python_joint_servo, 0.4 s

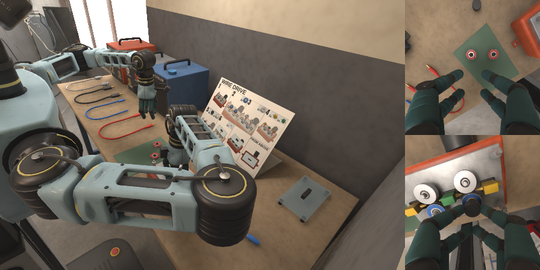R joints 96 55 -99 126 -82 86 -4, 347 -164 943, -14 1 -99, -28 -96 3, 20, tips 19 -18 130, 19 18 131, -19 6 127, -19 -6 127. L joints 91 45 -83 110 -87 97 -65, 438 151 1002, 0 0 -100, -64 -77 0, 28, tips 19 22 131, 19 -22 131, -19 -21 131, -19 22 131. Torso joints 689. Base. Camera 92 -562 1456, 55 60 -58, 76 -65 6
right.servo_j([1.677, 0.957, -1.736, 2.197, -1.429, 1.507, -0.061])
right.gripper.move(0.020)
right.move_thumb(0.019, -0.018, 0.130)
right.move_index(0.019, 0.018, 0.131)
right.move_middle(-0.019, 0.006, 0.127)
right.move_ring(-0.019, -0.006, 0.127)
left.servo_j([1.581, 0.791, -1.441, 1.924, -1.522, 1.697, -1.130])
left.gripper.move(0.028)
left.move_thumb(0.019, 0.022, 0.131)
left.move_index(0.019, -0.022, 0.131)
left.move_middle(-0.019, -0.021, 0.131)
left.move_ring(-0.019, 0.022, 0.131)
torso.move(0.689)
base.move(0.000, 0.000, 0.000)

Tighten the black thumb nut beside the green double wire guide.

right.servo_j([1.675, 0.976, -1.731, 2.202, -1.427, 1.486, 0.111])
right.gripper.move(0.005)
right.move_thumb(0.018, -0.008, 0.127)
right.move_index(0.016, 0.004, 0.126)
right.move_middle(-0.019, 0.002, 0.125)
right.move_ring(-0.019, -0.002, 0.125)
left.servo_j([1.582, 0.790, -1.441, 1.923, -1.522, 1.697, -1.130])
left.move_index(0.019, -0.023, 0.131)
left.move_middle(-0.019, -0.021, 0.130)
left.move_ring(-0.019, 0.021, 0.131)
